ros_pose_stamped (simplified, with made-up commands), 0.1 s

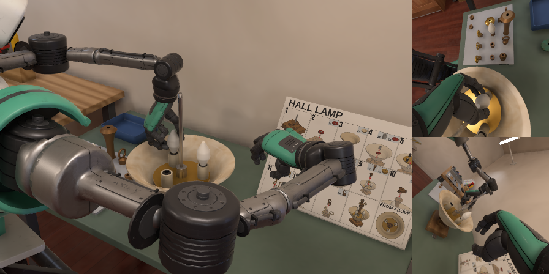R 490 -340 992, 34 47 -81, 0 87 50, 28, tips 15 25 124, 24 68 125, 6 69 125, -10 40 66, -21 39 60. L 513 -13 919, 40 -29 -87, 62 -61 49, 32, tips 15 -23 125, 24 -69 126, 7 -69 125, -10 -43 56, -22 -42 51. Base. Camera -201 -813 1504, 64 61 -47, 69 -72 1
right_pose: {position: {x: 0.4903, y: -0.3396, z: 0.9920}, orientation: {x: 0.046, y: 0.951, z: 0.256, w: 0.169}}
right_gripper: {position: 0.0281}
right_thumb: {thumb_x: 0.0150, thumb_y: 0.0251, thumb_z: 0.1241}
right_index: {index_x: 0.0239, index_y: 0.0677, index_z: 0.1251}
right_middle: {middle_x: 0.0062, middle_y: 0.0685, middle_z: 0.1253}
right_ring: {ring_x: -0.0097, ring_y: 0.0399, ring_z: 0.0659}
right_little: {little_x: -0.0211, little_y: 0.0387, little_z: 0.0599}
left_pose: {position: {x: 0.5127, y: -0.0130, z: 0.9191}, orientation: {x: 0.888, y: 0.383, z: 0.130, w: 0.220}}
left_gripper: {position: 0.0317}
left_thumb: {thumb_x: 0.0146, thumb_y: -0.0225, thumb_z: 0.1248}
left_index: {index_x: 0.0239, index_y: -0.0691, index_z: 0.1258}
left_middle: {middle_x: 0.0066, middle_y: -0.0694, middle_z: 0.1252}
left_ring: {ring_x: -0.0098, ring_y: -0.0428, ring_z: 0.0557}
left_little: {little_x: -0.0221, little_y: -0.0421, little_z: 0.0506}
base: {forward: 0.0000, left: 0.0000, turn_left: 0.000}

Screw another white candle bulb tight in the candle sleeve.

right_pose: {position: {x: 0.4905, y: -0.3400, z: 0.9920}, orientation: {x: 0.046, y: 0.951, z: 0.256, w: 0.169}}
right_gripper: {position: 0.0285}
right_thumb: {thumb_x: 0.0151, thumb_y: 0.0249, thumb_z: 0.1241}
right_index: {index_x: 0.0239, index_y: 0.0673, index_z: 0.1250}
right_middle: {middle_x: 0.0062, middle_y: 0.0686, middle_z: 0.1253}
right_ring: {ring_x: -0.0097, ring_y: 0.0399, ring_z: 0.0658}
right_little: {little_x: -0.0208, little_y: 0.0386, little_z: 0.0600}
left_pose: {position: {x: 0.5130, y: -0.0130, z: 0.9197}, orientation: {x: 0.871, y: 0.420, z: 0.124, w: 0.223}}
left_gripper: {position: 0.0327}
left_thumb: {thumb_x: 0.0151, thumb_y: -0.0215, thumb_z: 0.1249}
left_index: {index_x: 0.0239, index_y: -0.0701, index_z: 0.1259}
left_middle: {middle_x: 0.0066, middle_y: -0.0705, middle_z: 0.1252}
left_ring: {ring_x: -0.0099, ring_y: -0.0421, ring_z: 0.0560}
left_little: {little_x: -0.0218, little_y: -0.0422, little_z: 0.0507}
